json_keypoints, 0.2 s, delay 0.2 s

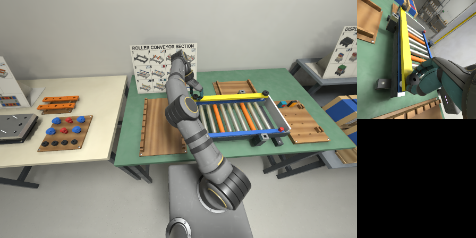R 521 21 938, 1 1 -100, -63 -77 -1, 27, tips 12 19 104, 20 59 105, 5 59 105. Base. Camera 11 154 1466, 57 -4 -82, -7 -100 0
{"arm": {"points": [520.1, 19.5, 1058.2, 536.0, 38.8, 938.5, 506.1, 2.4, 937.9], "thumb": [12.3, 19.3, 104.4], "index": [20.1, 59.2, 105.2], "middle": [5.0, 58.9, 105.3]}, "base": [0.0, 0.0, 0.000]}

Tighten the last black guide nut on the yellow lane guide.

{"arm": {"points": [522.7, 19.8, 1057.8, 538.8, 41.0, 937.8, 505.7, -0.4, 937.8], "thumb": [12.1, 15.8, 104.4], "index": [20.3, 61.7, 105.0], "middle": [4.9, 62.1, 105.4]}}
